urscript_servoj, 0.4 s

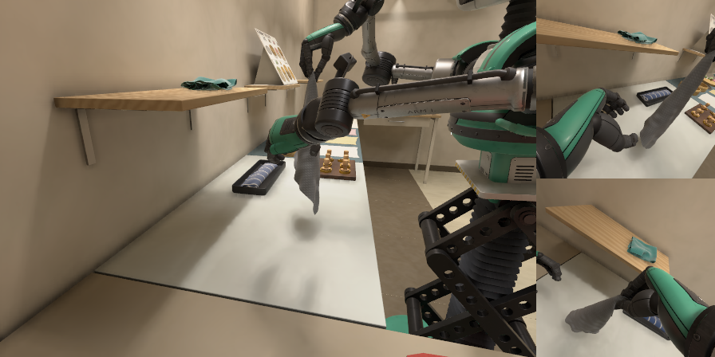R joints 97 17 -61 103 60 -95 68, 471 74 406, 7 19 -98, 98 19 11, 0, tips 15 40 125, 20 50 126, 4 47 125, -12 47 122, -28 49 109. L joints 67 97 -71 114 144 -35 -5, 447 274 260, -2 -77 -64, -99 10 -9, 47, tips 15 -16 125, 21 -78 125, 4 -78 125, -13 -78 121, -27 -80 109. Torso joints 281. Base. Camera 288 868 406, 34 -88 -33, -93 -36 0
servoj([1.6937, 0.3036, -1.0693, 1.7968, 1.0418, -1.6591, 1.1902]) # right
rq_move(255) # right
set_thumb([0.015, 0.040, 0.125]) # right
set_index([0.020, 0.050, 0.126]) # right
set_middle([0.004, 0.047, 0.125]) # right
set_ring([-0.012, 0.047, 0.122]) # right
set_little([-0.028, 0.049, 0.109]) # right
servoj([1.1761, 1.6984, -1.2334, 1.9981, 2.5131, -0.6099, -0.0872]) # left
rq_move(130) # left
set_thumb([0.015, -0.016, 0.125]) # left
set_index([0.021, -0.078, 0.125]) # left
set_middle([0.004, -0.078, 0.125]) # left
set_ring([-0.013, -0.078, 0.121]) # left
set_little([-0.027, -0.080, 0.109]) # left
set_torso([0.281])
set_base([0.000, 0.000, 0.0000])

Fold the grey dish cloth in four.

servoj([1.6936, 0.3037, -1.0696, 1.7967, 1.0419, -1.6593, 1.1893]) # right
rq_move(253) # right
set_thumb([0.017, 0.062, 0.116]) # right
set_index([0.019, 0.037, 0.120]) # right
set_middle([0.005, 0.042, 0.122]) # right
servoj([1.1758, 1.6987, -1.2324, 1.9988, 2.5108, -0.6101, -0.0849]) # left
set_thumb([0.015, -0.015, 0.124]) # left
